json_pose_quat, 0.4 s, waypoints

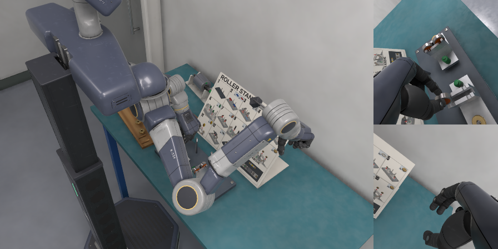R 370 -520 368, 0 0 -100, 100 0 0, 37, tips 15 21 124, 24 73 125, 6 73 125, -10 41 66, -22 39 60. L 268 -136 134, 0 17 -99, -6 98 17, 0, tips 15 -35 125, 16 -55 126, 7 -45 63, -10 -42 56, -22 -42 51. Base. Camera -267 -852 1130, 42 56 -71, 80 -61 0
{"right": {"position": [0.370, -0.520, 0.368], "rotation": [0.002, -0.707, -0.707, -0.001], "gripper": 0.037, "thumb": [0.015, 0.021, 0.124], "index": [0.024, 0.073, 0.125], "middle": [0.006, 0.073, 0.125], "ring": [-0.010, 0.041, 0.066], "little": [-0.022, 0.039, 0.060]}, "left": {"position": [0.268, -0.136, 0.134], "rotation": [0.002, -0.028, 0.996, 0.085], "gripper": 0.000, "thumb": [0.015, -0.035, 0.125], "index": [0.016, -0.055, 0.126], "middle": [0.007, -0.045, 0.063], "ring": [-0.010, -0.042, 0.056], "little": [-0.022, -0.042, 0.051]}, "base": [0.000, 0.000, 0.000]}

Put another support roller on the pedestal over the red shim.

{"right": {"position": [0.370, -0.519, 0.368], "rotation": [0.001, -0.707, -0.708, -0.002], "middle": [0.007, 0.072, 0.125], "little": [-0.021, 0.039, 0.060]}, "left": {"position": [0.266, -0.126, 0.130], "rotation": [-0.002, -0.029, 1.000, -0.012], "thumb": [0.017, -0.048, 0.121], "index": [0.018, -0.042, 0.122], "middle": [0.007, -0.044, 0.064], "little": [-0.021, -0.041, 0.052]}}
